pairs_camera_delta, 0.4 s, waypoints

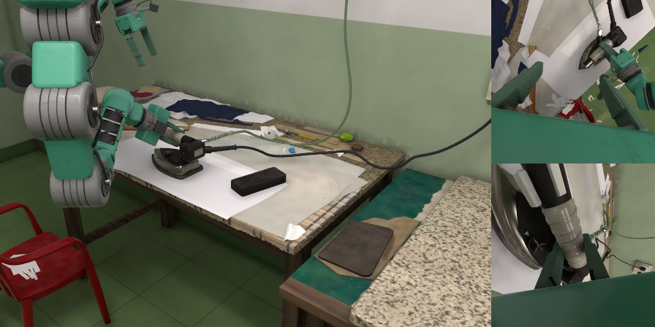R -204 -76 1423, 61 34 72, 41 -91 7, 32. L -307 -335 1423, 33 84 43, -14 49 -86, 104. Camera 1449, 0 -90 -44

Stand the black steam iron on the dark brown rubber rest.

R: position x=+0 y=+0 z=+0 grip=-32 | L: position x=+0 y=+0 z=+0
